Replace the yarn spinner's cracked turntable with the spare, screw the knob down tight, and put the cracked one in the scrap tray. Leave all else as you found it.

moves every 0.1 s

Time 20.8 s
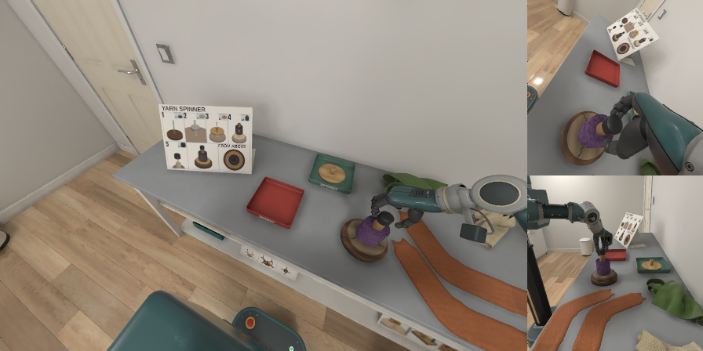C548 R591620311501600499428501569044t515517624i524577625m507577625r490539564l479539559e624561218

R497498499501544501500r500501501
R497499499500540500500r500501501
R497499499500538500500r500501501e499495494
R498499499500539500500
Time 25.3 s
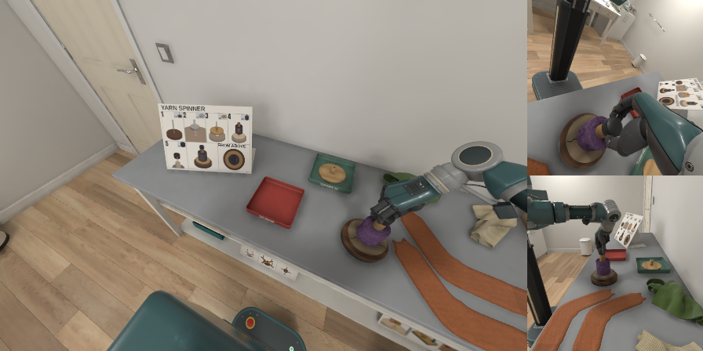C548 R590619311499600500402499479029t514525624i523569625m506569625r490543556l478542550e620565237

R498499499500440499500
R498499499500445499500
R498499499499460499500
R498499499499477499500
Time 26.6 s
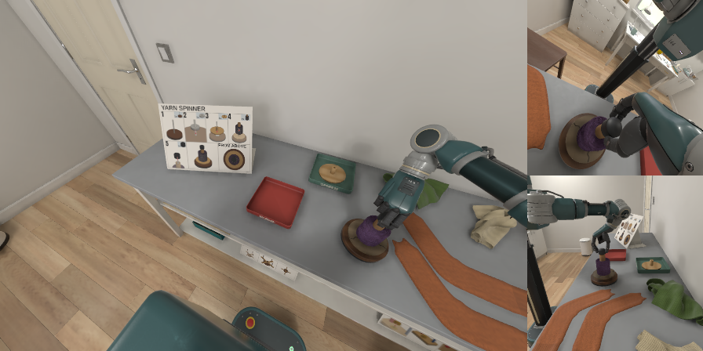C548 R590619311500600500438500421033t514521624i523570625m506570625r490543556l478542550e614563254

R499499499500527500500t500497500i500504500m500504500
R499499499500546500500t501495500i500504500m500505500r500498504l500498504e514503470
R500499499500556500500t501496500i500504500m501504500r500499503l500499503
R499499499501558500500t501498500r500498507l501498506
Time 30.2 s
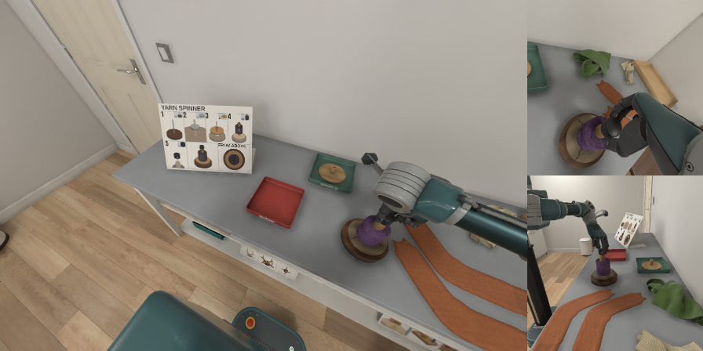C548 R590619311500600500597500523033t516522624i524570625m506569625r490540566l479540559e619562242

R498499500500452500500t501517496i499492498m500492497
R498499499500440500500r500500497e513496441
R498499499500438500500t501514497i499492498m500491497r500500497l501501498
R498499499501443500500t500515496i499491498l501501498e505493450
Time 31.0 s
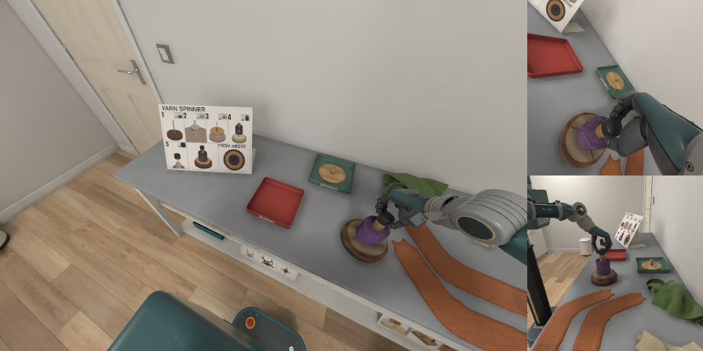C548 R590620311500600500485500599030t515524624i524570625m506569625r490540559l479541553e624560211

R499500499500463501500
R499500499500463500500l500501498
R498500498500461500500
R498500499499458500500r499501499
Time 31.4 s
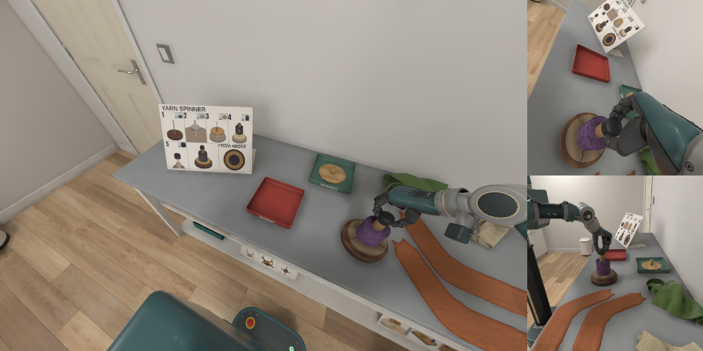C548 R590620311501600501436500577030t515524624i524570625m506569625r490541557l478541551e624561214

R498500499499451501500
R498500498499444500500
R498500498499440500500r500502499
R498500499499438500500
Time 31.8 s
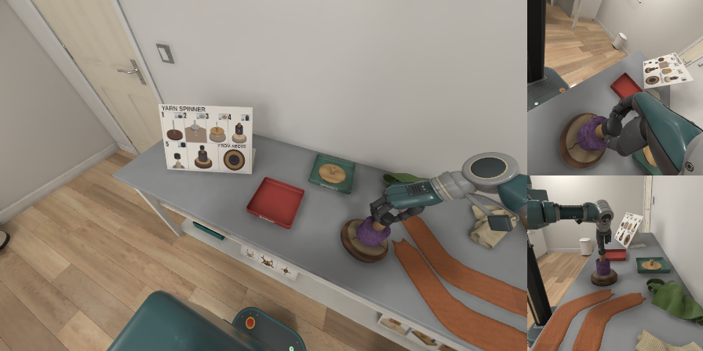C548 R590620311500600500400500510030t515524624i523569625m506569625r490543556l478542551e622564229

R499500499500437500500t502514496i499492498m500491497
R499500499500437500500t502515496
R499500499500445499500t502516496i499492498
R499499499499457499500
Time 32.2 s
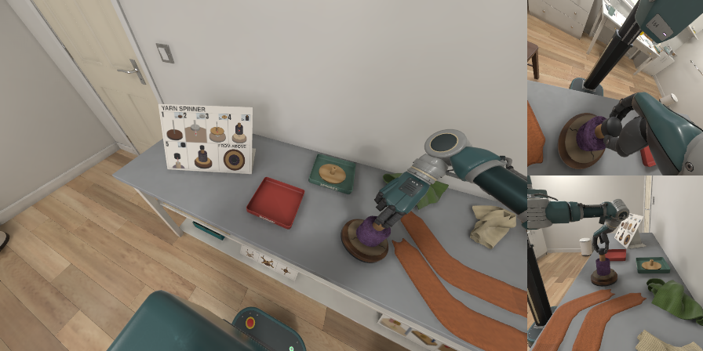C548 R590620311499600500420499440030t516524624i523569625m506568625r490543556l478542551e616566249

R499499499499474499500t501516496
R499500499500489499500t500512497i500494499m500494498
Rt500511498i500495499e498471506
R500500499500500499500t500512497i500494499
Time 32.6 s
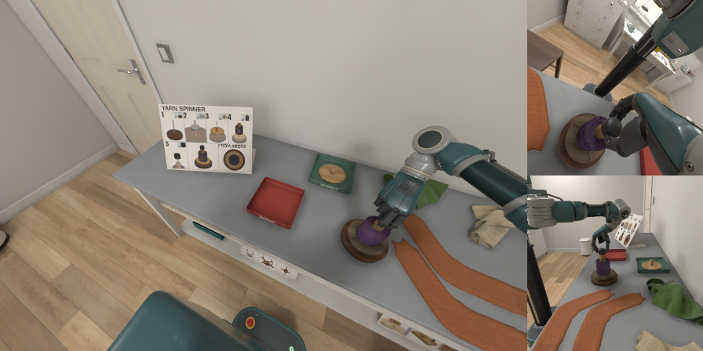C548 R590620311499600500436500423030t515523624i524569625m506568625r490543556l478542551e614566253

Rt501514497i499494499m500493498
Rt501516496i499493498m500492497
Rt501514497i499494499m500493498
Rt501506499i500497499m500497499
Rt500499500i500501500m500501500e500496500
R499499499500501500500t500499500i500501500m500501500
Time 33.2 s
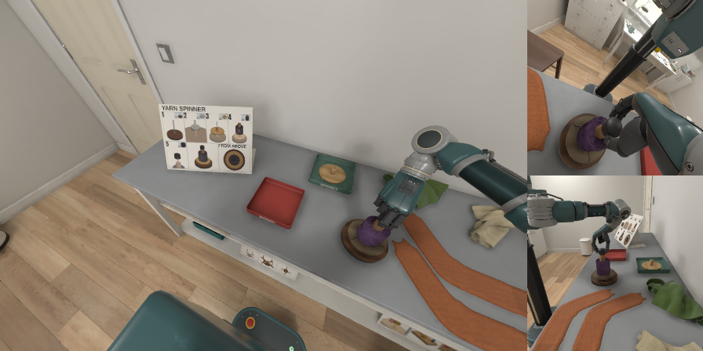C548 R590620311500600500437499423031t515523624i524569625m506569625r490543556l478542551e614566254

R499499499500502500500t500498500i500502500m500502500e500493501
R499500499500503500500t500498500i500502500m500502500e501494498
R499499500501506499500t500496500i500505500m500505500
R499499500501522499500m500505500r500499502l500499501
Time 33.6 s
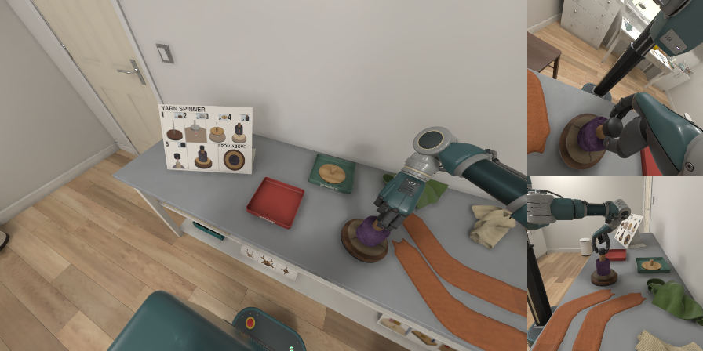C548 R591620311500600500433500426037t515520624i524572625m506572625r490543556l478542551e614563253

R499498500500542500500i500504500r500498506l500498505
R499500498500554500500r500498504
R499500498500558500500r500498507
R498499499501559500500l501499503
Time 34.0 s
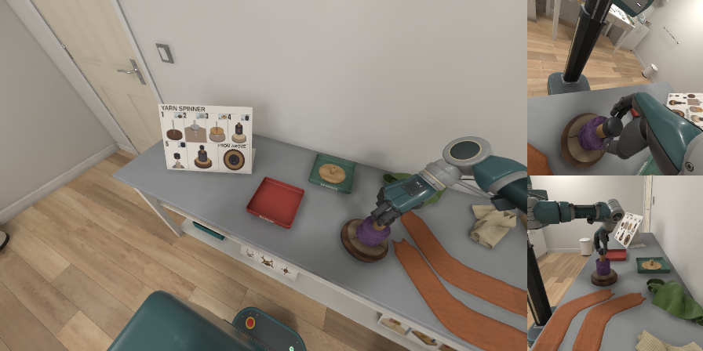C548 R591619311501600500404501473043t514518624i524576625m506576625r490541560l478540555e620566239

R498499500501558500500r500499505l501499503e512496447
R498499500501557501500r500500502
R499499500501556501500l500500502
R498499500501552500500
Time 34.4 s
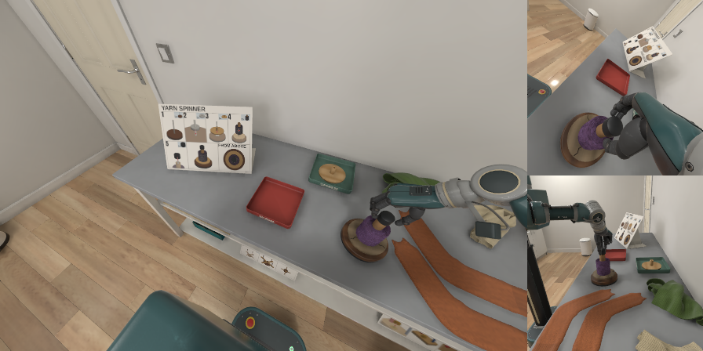C548 R590619311500600499414501552044t515517624i524576625m506576625r490540566l479539558e624564220

R498499500501547500500
R497500500501543500500
R498500499501541500500
R498499499500540500500e500493496
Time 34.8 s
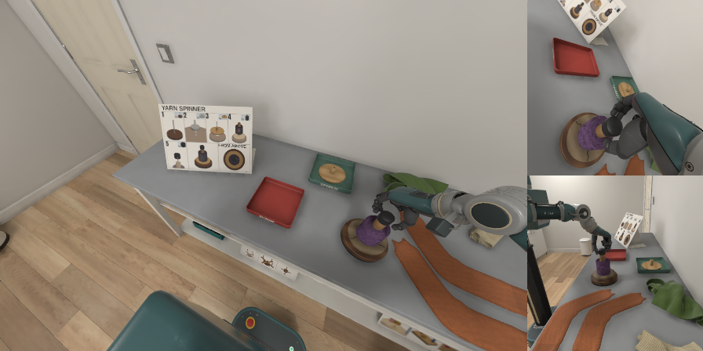C548 R590619311500600500471500596044t515517624i524576625m506576625r490540566l478539559e624562211

R498499499500540500500
R498499501501543500500
R498500500500547499500
R499499500500551499500e499501534
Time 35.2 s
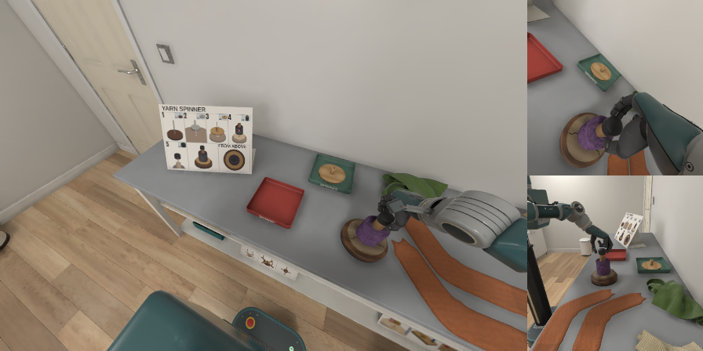C548 R590620311500600500530501595044t515517624i524576625m506576625r490540566l478539559e624562216

R498499500500555499500
R498499501500557500500
R498500500499558500500e488505557
R499500499499548499500
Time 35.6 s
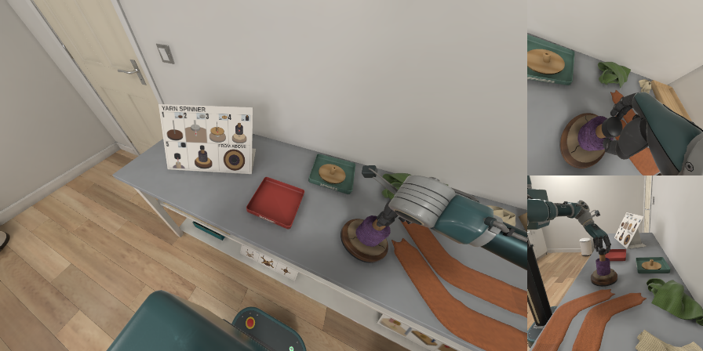C548 R590620311499600501589501546044t515517624i524576625m506576625r490540566l478539559e621563235

R498499499499533499500
R498499499499518499500
hold
R499500499
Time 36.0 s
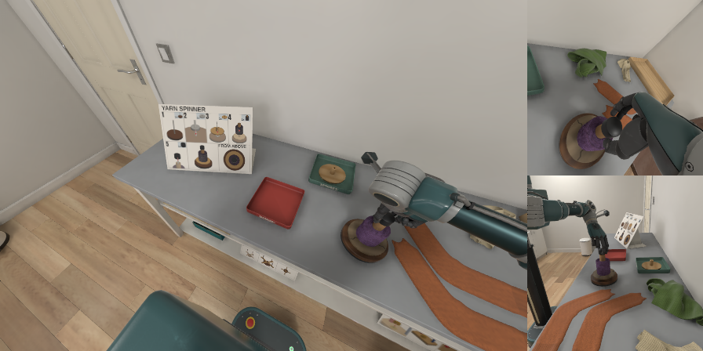C548 R590619311500600501599500516044t515517624i524576625m506576625r490540566l478539559e619565244

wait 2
Rm500499500
Rt500505500i500495500m500495500
R499499499
R499499499500499500500m500495500
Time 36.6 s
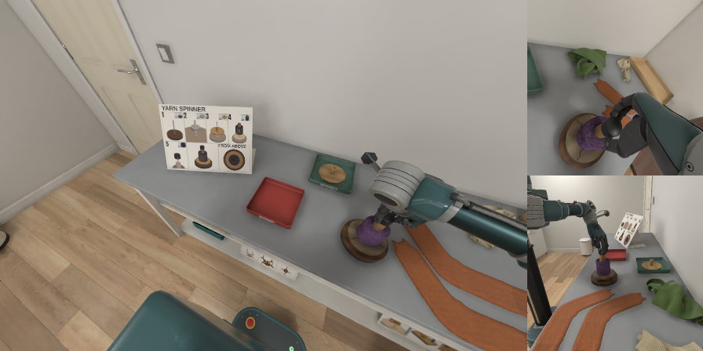C548 R591620311500600500599500516037t515521624i524573625m506572625r490540566l478539559e619565244

Rt500504500i500496500m500495500
R499499500500499500500i500496500m500495500
R499500500500499500500t500499500i500496500m500498500
R499500499500497500500t501505499i499499500m500498499
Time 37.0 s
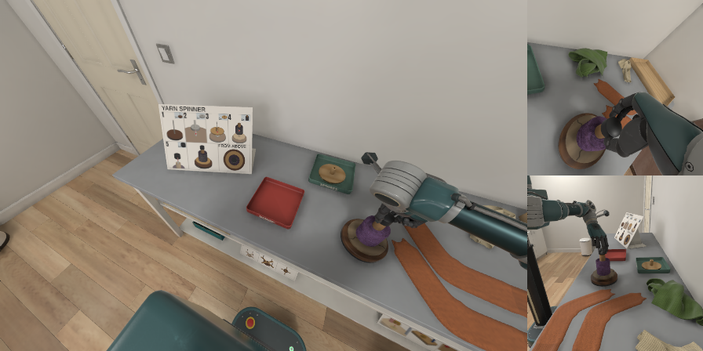C548 R591620311500600500598500518033t515521624i524570625m506569626r490540566l478539559e619564244

R498500499500492500500t501513497i499496499m500495498r500500498l501501498
R498500499500473500500t502518496i499494498m500493497r500500497
R499500500500452500500t501516496i499493498l501501497e513493454
R499499499500440500500t501516496i499492498m500491497r500500497
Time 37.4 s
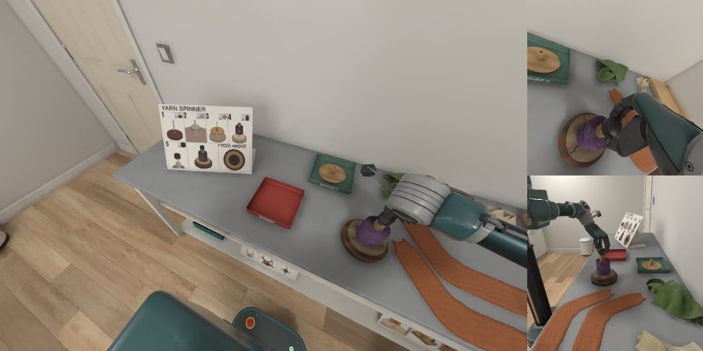C548 R591620311500600500586500551030t516524624i524570625m506568625r490540563l479540557e622563234

R499499499500438500500r500500497l500500498
R498499500501444500500l500500498e505493450
R498499500501451501500t499516496r500500497l500500498
R498499500501455501500
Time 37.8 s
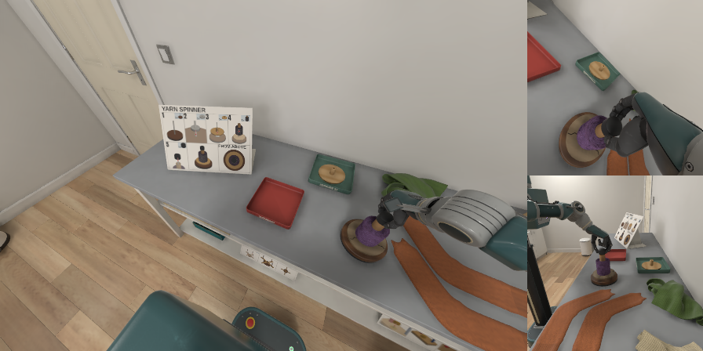C548 R590620311501600499524501597029t516524624i524570625m506569625r490540560l479540554e624561215

R498499499501458501500r500501497l500501498
R498499499500461501500
R498499499500463500500
R498499499500463500500r499501499l500501498
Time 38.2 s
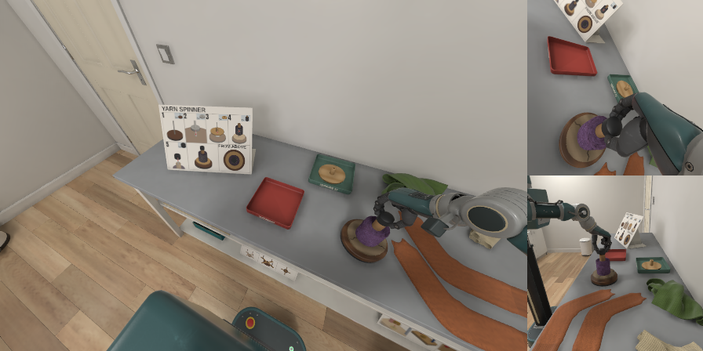C548 R590620311501600500462500592029t515525624i524570625m506569625r490541557l478541552e624561211

R499499499500461501500
R499499499500458501500
R499499499500452500500r500501499
R499499499500445499500
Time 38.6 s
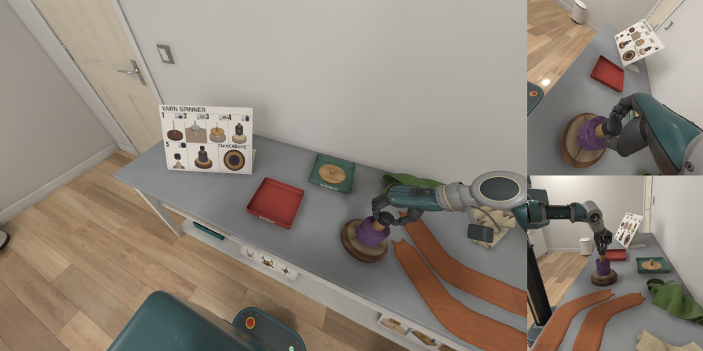C548 R591620311500600500421500561029t515525624i524570625m506569625r490542557l478542551e624563219

R499499499500440500500e494490552
R499499499500438500500
R499499499500437499500e485493557
R498500499500437499500
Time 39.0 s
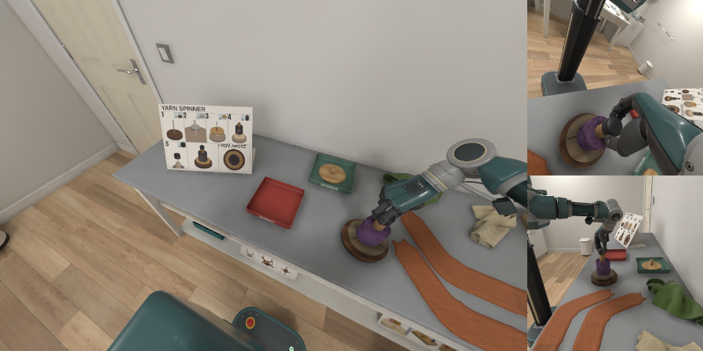C548 R590619311500600501402500479029t514525624i524569625m506569625r490542556l478542551e620560240

R499499499499445499500e482498545
R499499498499455499500
R499499498499471499500
hold
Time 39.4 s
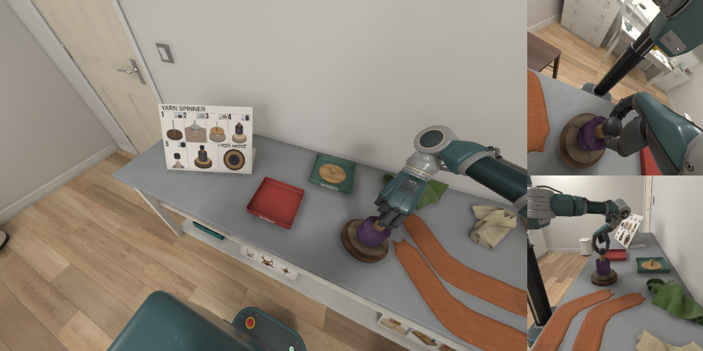C548 R591619311499600500434500425029t514524624i524569625m506568625r490542556l478542551e614560253

hold
Rt501514497i500494499m500492498r500501500
Rt501507499i500497500m500496499
Rt501500500i500501500m500501500r500499500
R499499499500502500500t500499500r500499500
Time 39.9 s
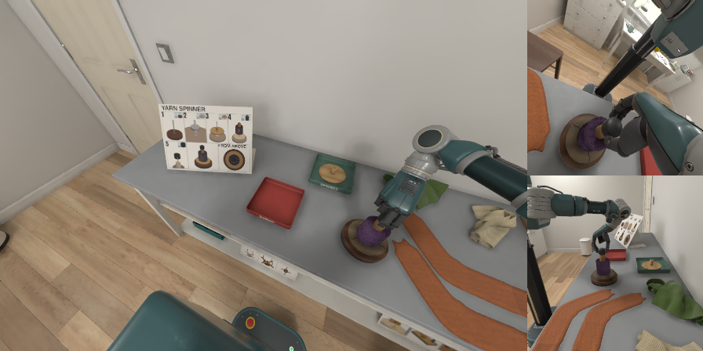C548 R590619311500600500436499423030t514523624i524569625m506569625r490543556l478542551e614560254

R499500499500504500500t500499500i500502500m500502500
R499500499501509499500t500499500i500503500m500502500
R499500499501526499500t501497500i500505500m500504500
R499499500500546500500t501496500m500506500r500500503l500499504e514500470
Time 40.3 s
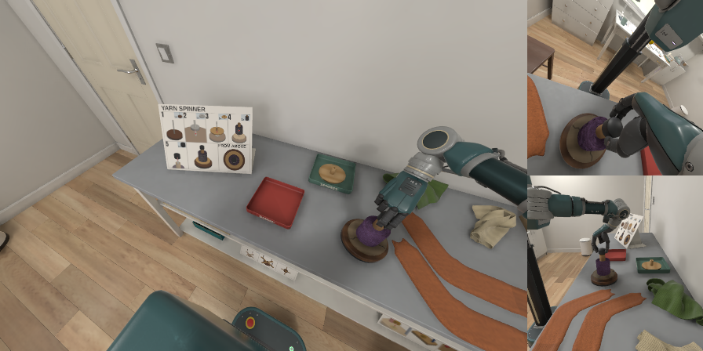C548 R591619311500600500424500435036t514521624i524572625m506572625r490542556l478542551e616561251

R499499499500557500500i500503500r500499504l500499503
R499498499500560500500i500502500r500499508l501498506e517498451
R498500499501560500500l500499503
R499499500501560500500l500500503
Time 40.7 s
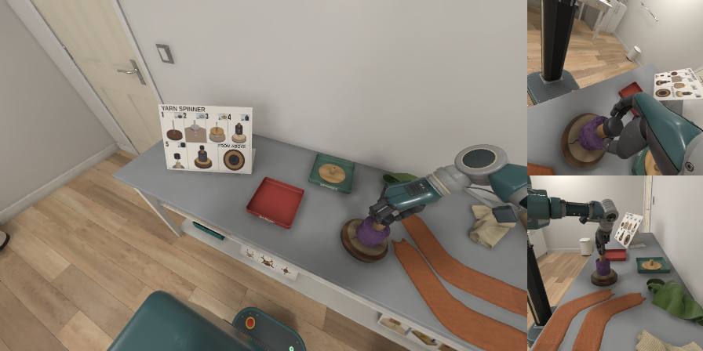C548 R591619311501600499401501511043t515518624i524576625m506577625r490540564l478540556e622560233

R499499500501559500500r500500502l500500502
R499499500501557500500
R497499500502551500500
R497498500502544500500r500500501l501500501e499483478
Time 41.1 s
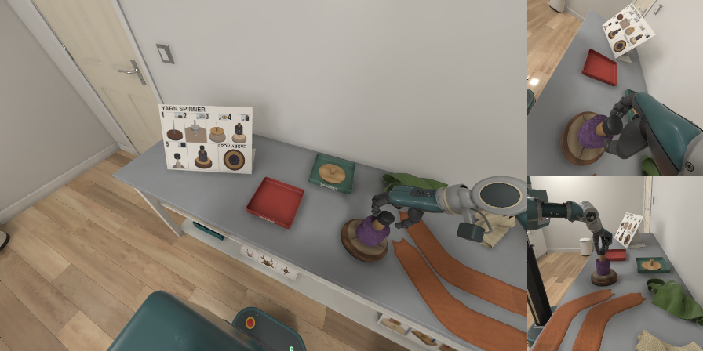C548 R591620311501600499438501578044t515518624i524576625m506577625r490540565l478540558e624559216

R497499500501539500500
R498498500501537500500
R497499499500538501500e500497497
R498499500501538500500
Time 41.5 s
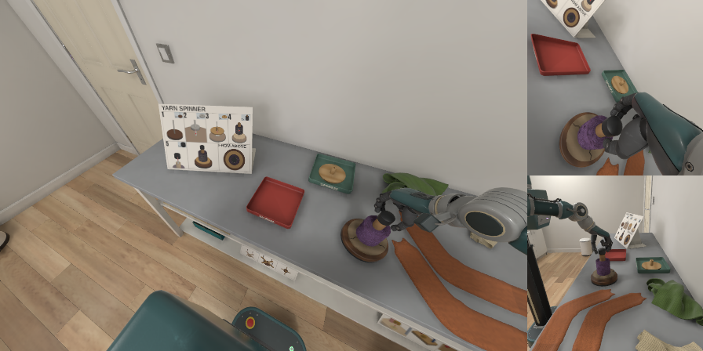C548 R591619311500600499487501599044t515517624i524576625m506577625r490540566l479540559e624554212

R498499500500541500500
R498500500500546500500e499498524
R499499500500551500500
R499499501500555499500
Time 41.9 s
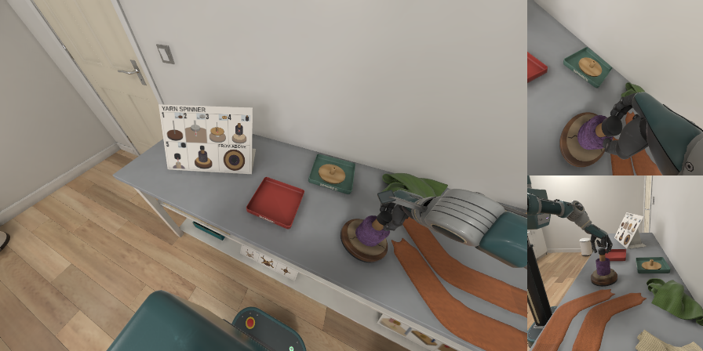C548 R590620311499600500548501588044t515517624i524576625m506577625r490540566l479540559e624553221

R499499500500558499500e491497555
R498499500499559499500
R498499500499553499500
R498500499499538499500e488502535
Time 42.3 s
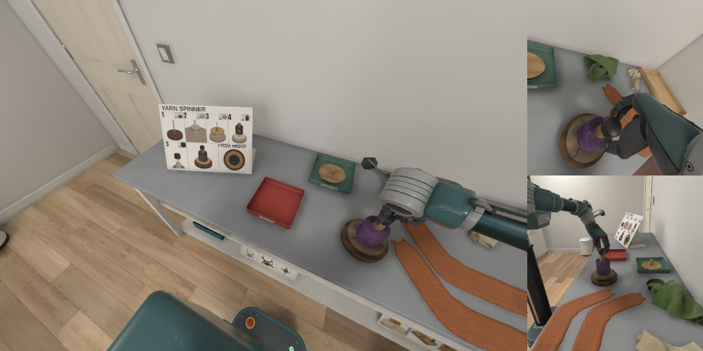C548 R591619311500600501596500528044t515517624i524576625m506577625r490540566l479540559e619553242

R499500498499522499500
R499499498499510500500
hold
R498500500
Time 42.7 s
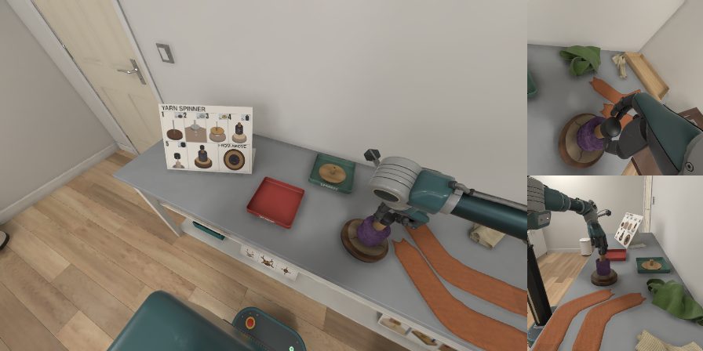C548 R591619311500600500600500507044t515517624i524576625m506577625r490540566l479540559e617553247

hold
hold
hold
Rt500504500i500496500m500495500
Rt500505500
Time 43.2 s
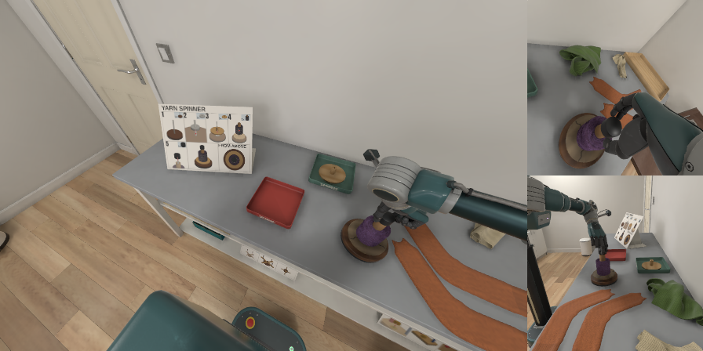C548 R591619311500600500600500508042t515518624i524575625m506576625r490540566l479540559e617553247

R499499500500499500500i500496500m500495500
Rt500504500i500496500m500495500
R498500500500499500500t500504500i500496500m500495500
R498500500500499500500t500499500i500496500m500495500
